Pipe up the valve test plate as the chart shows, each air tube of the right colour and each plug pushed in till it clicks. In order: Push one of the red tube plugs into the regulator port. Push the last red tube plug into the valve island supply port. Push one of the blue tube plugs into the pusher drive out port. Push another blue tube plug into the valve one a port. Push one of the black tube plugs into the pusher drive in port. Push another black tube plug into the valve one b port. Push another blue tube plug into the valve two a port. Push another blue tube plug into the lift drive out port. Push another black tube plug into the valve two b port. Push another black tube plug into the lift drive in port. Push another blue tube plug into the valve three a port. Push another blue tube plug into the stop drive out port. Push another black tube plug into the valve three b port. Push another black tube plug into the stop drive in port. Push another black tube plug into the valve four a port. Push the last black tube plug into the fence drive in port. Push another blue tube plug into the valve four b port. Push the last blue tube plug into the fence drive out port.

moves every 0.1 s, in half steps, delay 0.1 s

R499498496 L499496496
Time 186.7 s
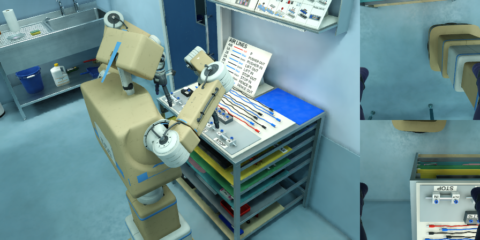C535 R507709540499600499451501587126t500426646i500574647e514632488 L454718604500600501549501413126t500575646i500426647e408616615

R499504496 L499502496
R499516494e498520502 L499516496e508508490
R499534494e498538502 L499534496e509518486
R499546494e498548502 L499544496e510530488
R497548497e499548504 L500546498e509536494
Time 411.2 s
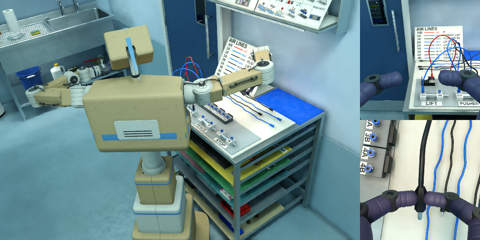C535 R566743643471590533576501565006t500490630i500512631e573673568 L396694674582509557557500418040t500529630i500472630e298689592

R427424533528470535500
R417438533529474537500
R407450533531482538500
R400460531530490541500
R392470532530498544500
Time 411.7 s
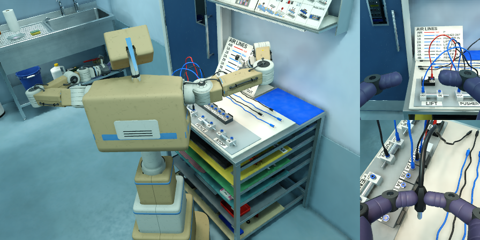C535 R545723653438565543558501581006t500490630i500512631e573674568 L396694674582509557557500418040t500529630i500472630e298689592

R393486534530504544500e505542478
R406510529533508546500e501548485
R430536518532508544500e496556501
R462578504524506536500
R487612495515504521500
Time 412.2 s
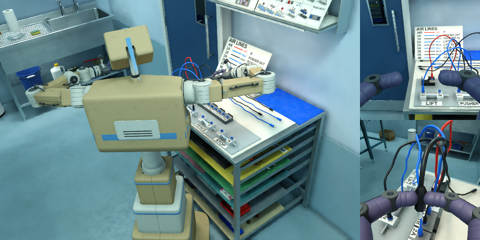C535 R519722663421525557559501581006t500490630i500512630e574686565 L396694674582509557557500418040t500529630i500472630e298689592

R498626492508504510500
R498622492503504503500
R498604492
R497586495
R497564497
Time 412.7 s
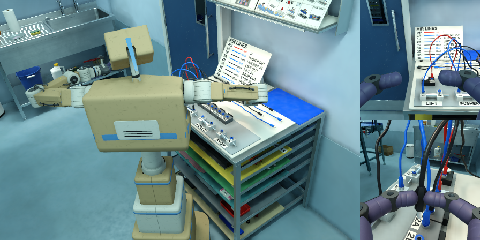C535 R518752662421513559560501580005t500490630i500511630e568705572 L396694674582509557557500418040t500529630i500472630e298689592

R498544498500502500500
R498522498
R500506498
hold
hold
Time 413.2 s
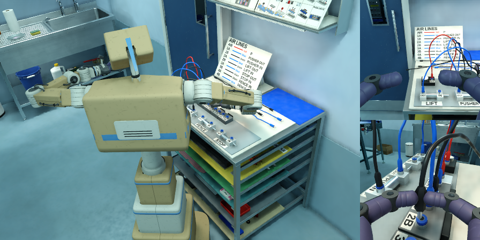C535 R517763662421513560561502580006t500490630i500512630e563713574 L396694674582509557557500418040t500529630i500472630e298689592

hold
hold
hold
R502496498
hold
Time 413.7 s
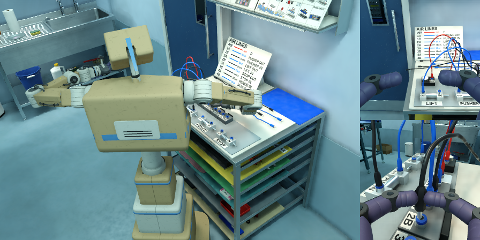C535 R518763662421513560561502579006t500490630i500512631e563713574 L396694674582509557557500418040t500529630i500472630e298689592

hold
hold
R497496503
R495496505e494508501
R497496505e496508499
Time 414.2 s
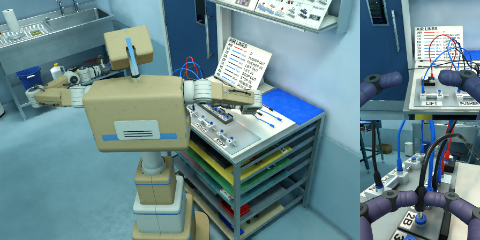C535 R518763662421513560561502579006t500490630i500512631e563713574 L396694674582509557557500418040t500529630i500472630e298689592

R498498500e496506501
hold
hold
hold
R500500498
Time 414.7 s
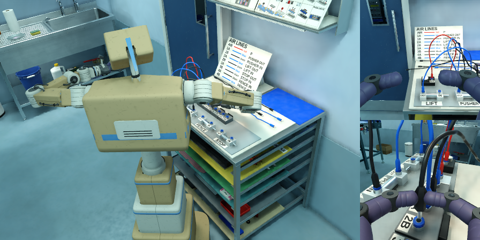C535 R517763663421513560561502579006t500490630i500512631e562714574 L396694674582509557557500418040t500529630i500472630e298689592

R499504496
R496508499
R492510502
R495510503
R500508500
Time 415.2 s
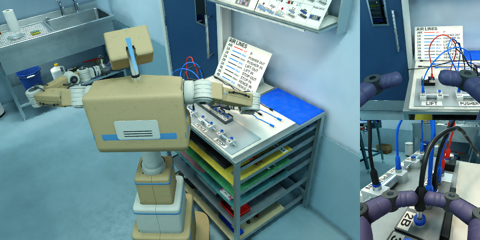C535 R516766663421513560561502579006t500490630i500512631e561715575 L396694674582509557557500418040t500529630i500472630e298689592

R503506495
R506504492
R509504494
R509506494
hold
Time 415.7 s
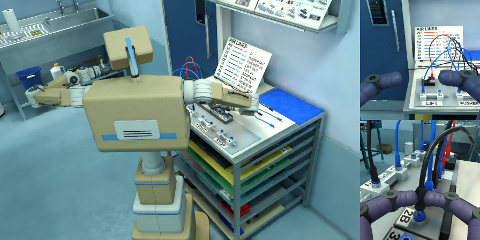C535 R517767663421512560561501580006t500489630i500512631e560717575 L395694674582509557557500418040t500529630i500472630e298689592

hold
hold
hold
hold
R505500493t500513491i500479485
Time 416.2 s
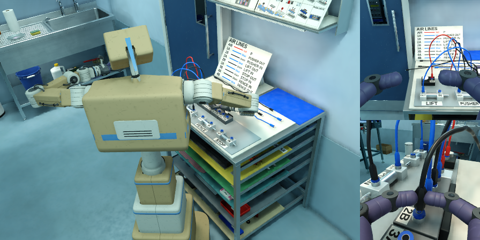C535 R517768663421512560561501579006t500489630i500512631e559717575 L395694674582509557557500418040t500529630i500472630e298689592

hold
R504506491i500478484
R504514491
R505520493
R505526493
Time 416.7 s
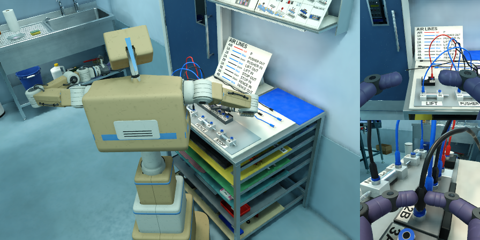C535 R517769663421512560561501579006t500490630i500512631e559718575 L395694674582508557557500418040t500529630i500472630e298689592

hold
R505514493
R505510493
R506508492
hold
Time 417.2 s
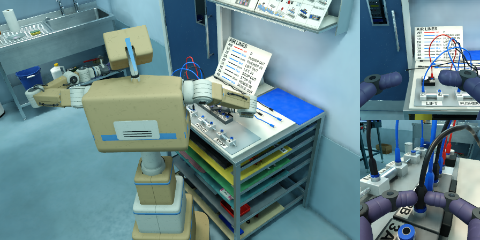C535 R517770663421512560561501580006t500489630i500512631e557720576 L395694674582508557557500418040t500529630i500472630e298689593

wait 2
R503504493t500510493i500483488
R501500494t500508495i500486491
R501496494t500506496i500489493
R501494494t500505497i500491494
Rt500504498i500492495
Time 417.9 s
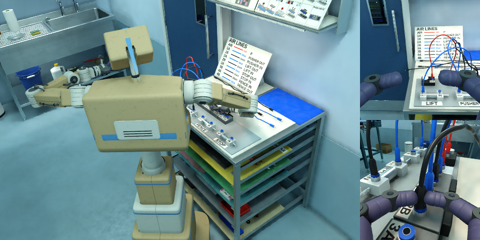C535 R517770663421513560561501579006t500489630i500512631e558719575 L396694674582509557557500418040t500529630i500472630e298689592

Rt500503498i500493495
hold
Rt500502498i500494496
Rt500502499i500495497
Rt500501500i500498499
Rt500499500i500501500
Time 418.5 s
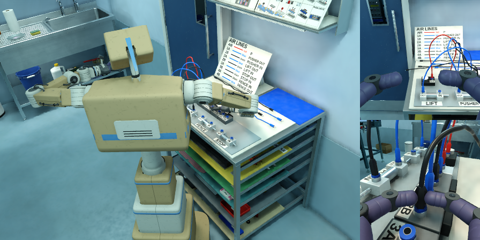C535 R517770662421513560561501579007t500489630i500513631e559718575 L396694674582509557557500418040t500529630i500472630e298689592

Rt500497500i500503500
Rt500494500i500505500
Rt500491500i500508499
Ri500505500
hold
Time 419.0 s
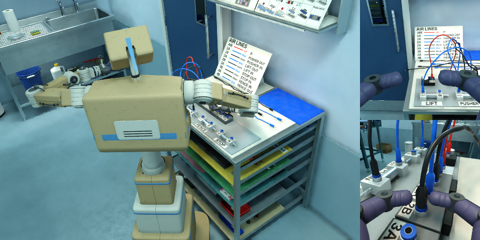C535 R517770662421513560561501579021t500482630i500519631e559718575 L396694674582509557557500418040t500529630i500472630e298689592

hold
Ri500500499
R500496498
R505494495
R512488489
R524474478
R533458472t500494500i500506501
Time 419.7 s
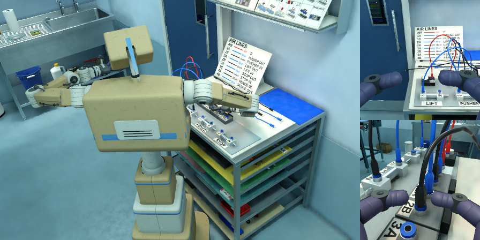C535 R519769661421513560561501579024t500479630i500520630e560717574 L396694674582509557557500418040t500529630i500472630e298689592

R532428470t500492500i500508500
R525396476
R513380485i500504500
R503376493
R496374499500500502500
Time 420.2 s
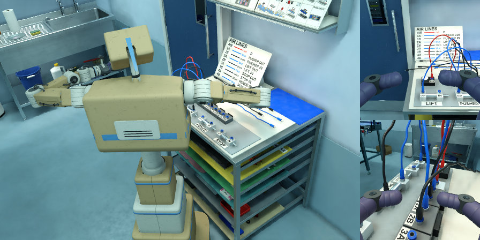C535 R526751656422513561561501579039t500472630i500527630e571702563 L396694674582509557557500418040t500529630i500472630e298689592

R492372502502502502500
R478380503502504502500
R463386508502506502500
R436402516503508503500
R415418523505508503500e499492523
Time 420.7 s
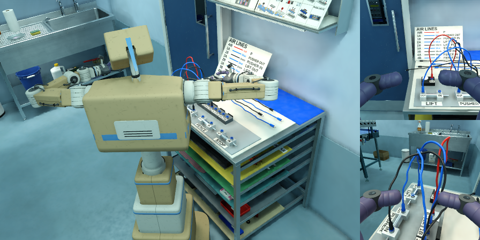C535 R521716657424512564564501577040t500471630i500528631e575688555 L396694674582509557557500418040t500529630i500472630e298689592

R407424525505508503500
R411428522502508502500
R423440515502508502500
R443456509502508502500e489522535
R468474503e491528523
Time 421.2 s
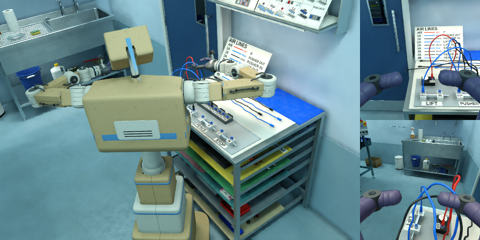C535 R500698663428509569569501572040t500471630i500528631e574687563 L396694674582509557557500418040t500529630i500472630e298690592

R491490498
hold
hold
hold
hold
B500501499
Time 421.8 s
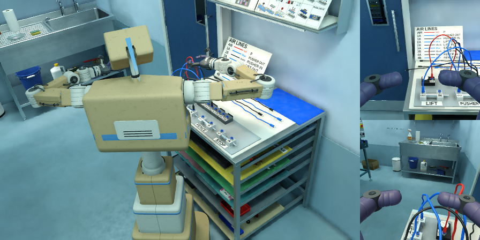C535 R495694664430508571571501570040t500471630i500528631e573690565 L396694674582509557557500418040t500529630i500472630e298689592

B502504492
B504508482
B507513471
B510518461
B512522452
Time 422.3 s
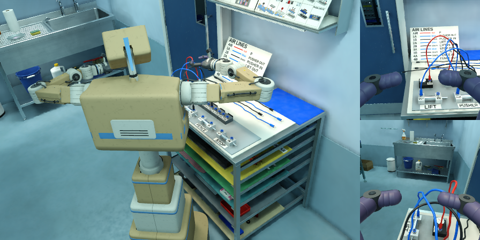C535 R499694663435508575576501565040t500471630i500528631e571690560 L400694679585509551551500414040t500529630i500472630e297689602

B514526443
B515529437
B517531431
B519534425
B520535423
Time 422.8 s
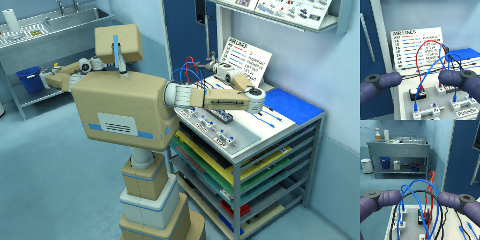C535 R509694655454508588589501546040t500471630i500528631e557690540 L417694694595509530530500405040t500529630i500472630e298689640

B520536421
B521537418
B520535421
B520534423
B518533427
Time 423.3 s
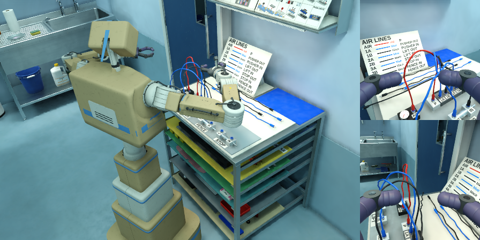C535 R519694643482508598598501518040t500471630i500528631e531690518 L442695707600508501501499400040t500529630i500472630e314689689

B517532430
B515528439
B514525445
B512521453
B509517463
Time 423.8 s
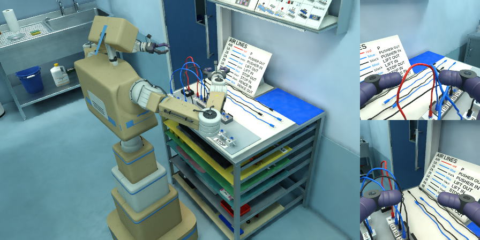C535 R525694630505508600600500494040t500471630i500528631e506690506 L465694711597508477477499403040t500529630i500472630e337689725

B506512474
B504508484
B501504492
B499503493
B497506486
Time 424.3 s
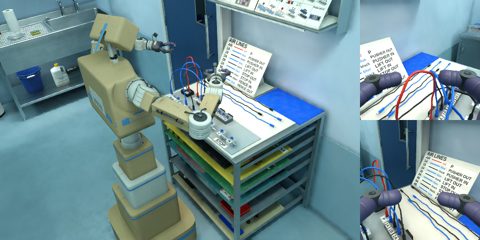C535 R526694626513508599599501487040t500471630i500528631e496690503 L472694711595509470470500405040t500529630i500472630e347689737

B494512475
B492517464
B491521455
B489525446
B488529439
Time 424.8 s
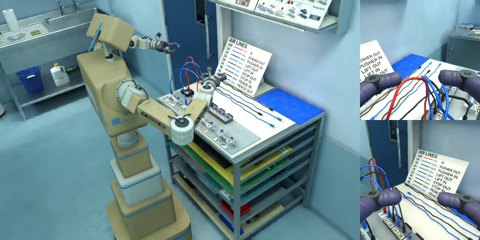C535 R520694615525508596597501475040t500471630i500528631e478690498 L477694705591509458458500409040t500529630i500472630e355689746

B487532433
B486535427
B485537422
B485538419
B484539418
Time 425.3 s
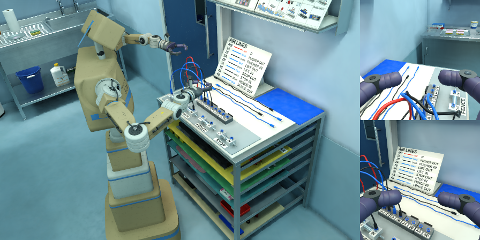C535 R503694595550508586587501450040t500471630i500528631e434690493 L486694693576509436436500423040t500529630i500472630e378689764

B485538420
B485538421
B485537423
B486534429
B488531435
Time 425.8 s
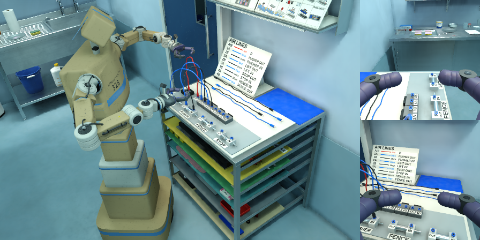C535 R482694580571508570570501429040t500471630i500528631e383690501 L491694679557509418418500443040t500529630i500472630e410690777

B489527444
B490523451
B492519458
B494514469
B495510480
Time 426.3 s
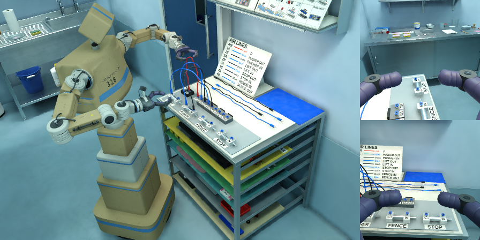C535 R462694572584508553553500415040t500471630i500528631e350690516 L493694667538508408407500462040t500529630i500472630e433689780

B498505490
hold
hold
hold
hold
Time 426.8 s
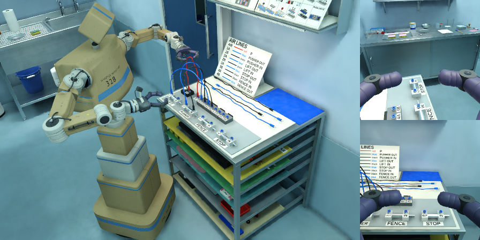C535 R459694571586508551551501414040t500471630i500528631e344690519 L493694665535509407406500465040t500529630i500472630e438689780

hold
hold
hold
L495496495506504501500e508528488
L495494507511504502500e504556483
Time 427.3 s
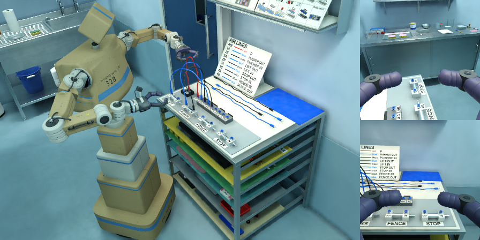C535 R459694571586508551551501414040t500471630i500528631e344690519 L493694665535509407406500465040t500529630i500472630e437689780

L501498522511502504500e498560484
L503498524512502506500e504540483
L502496536516504507500e508510490
L505496577528510508500e502466510
L505500614537516510500
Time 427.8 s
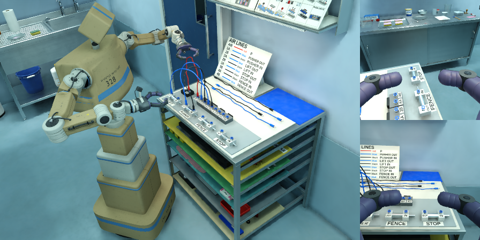C535 R459694571586508551551501414040t500471630i500528631e344690519 L493695672530523407405500469040t500529630i500472630e438699777

L505500632539518510500
L503506633535516509500
L500512627532512507500e507444503
L497518613528510506500e506448499
L496516585521506503500e502456500
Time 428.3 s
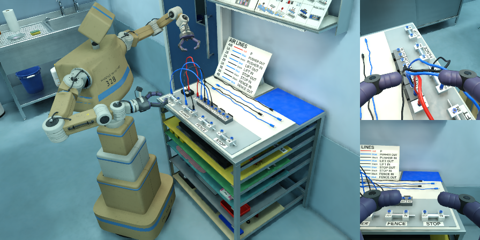C535 R459694572586508551551501414040t500471630i500528631e344690519 L494699707515552416402500482040t500529630i500472630e436683782

L499514560517504502500e502458498
Re504500499 L500516553515502501500e498456498
L502516553515502501500e496458499
L501520557515500503500e495456497
L500524564517498502500e497456495
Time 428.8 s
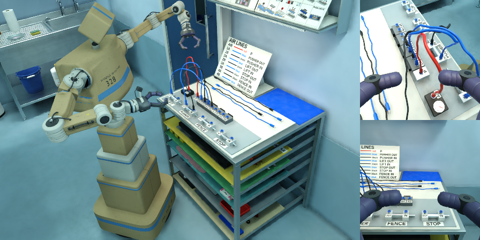C535 R459694572586508551551501414040t500471630i500528631e344690519 L495705724511563423401500486040t500529630i500472630e435672783

L501526567519498502500e500460492
L501536576521498503500e505460487
L505550593525494503500e511466483
L504562602530492504500e516480482
L503574604536488506500e519490483
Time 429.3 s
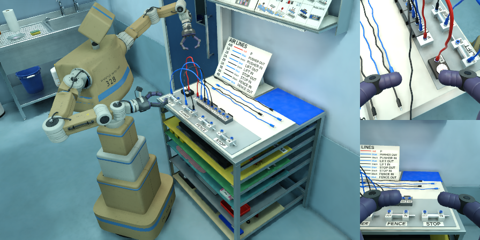C535 R459694572586508551551501414040t500471630i500528631e344690519 L496716746512576436402500482040t500529630i500472630e434662781

L503582596541484509500
L500588584541480511500
L498596572541480511500
L499606562544484513500
L502614545540488512500e531544483
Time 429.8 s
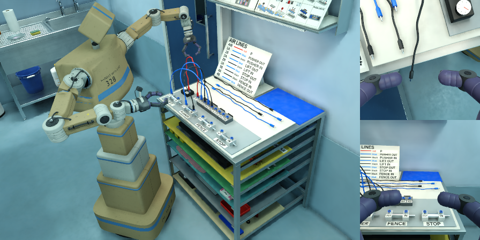C535 R459694572586508551551501414040t500471630i500528631e344690519 L497741770510594468405499468040t500529630i500472630e437665779

L504618526535492511500e535554482
L501614514526494506500e529556481
L501602504e521554483
L500586500e517552486
L498562498
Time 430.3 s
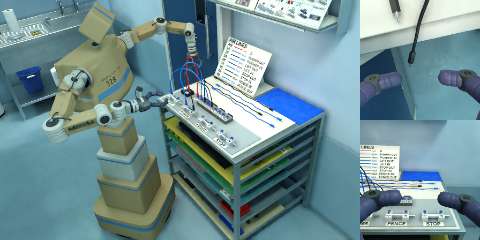C535 R459694572586508551551501414040t500471630i500528631e344690519 L497771777504599490407500463040t500529630i500472630e445677774

L495542497
L497518497
hold
L498498498500500500500
hold
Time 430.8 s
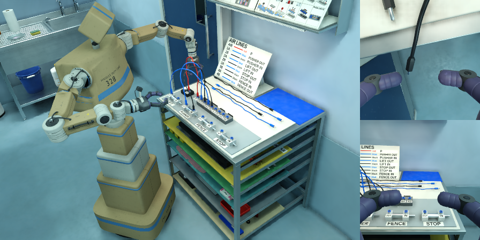C535 R459694572586508551551501414040t500471630i500528631e344690519 L498779776505599490407501463040t500529630i500472630e446683773

hold
L500504502491504496500t500493500i500505500
L505514503482510494500
L505518505480512492500
L508518506480512492500i500505500
